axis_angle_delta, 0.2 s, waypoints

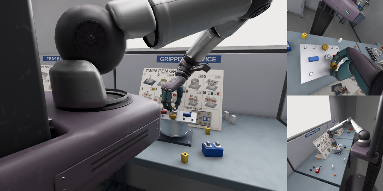R 466 34 112, 0 -1 -100, -92 38 0, 19, tips 15 29 124, 24 63 125, 6 64 125, -10 40 63, -21 40 57. Base. Camera -107 -240 311, 78 58 -23, 60 -80 1

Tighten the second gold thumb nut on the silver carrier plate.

position: 0.0 0.0 0.0; rotation: 0.00 0.00 -1.00 54.9; gripper: 0.5; thumb: 0.2 1.9 -0.6; index: -0.2 -0.9 -0.3; middle: -0.1 -1.1 -0.4; ring: 0.0 0.0 -0.4; little: 0.0 0.0 -0.3
base: 0.0 0.0 0.0
